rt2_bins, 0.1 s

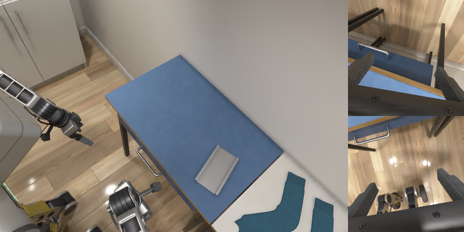R 348 -219 941, 27 5 -96, -11 -99 -9, 108. L 387 143 871, 33 -31 -89, 23 94 -24, 110. Base. Camera 235 -361 1789, 45 28 -85, 67 -73 11

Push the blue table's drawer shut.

1 128 128 128 128 128 128 5 128 128 128 128 128 128 0 128 128 128
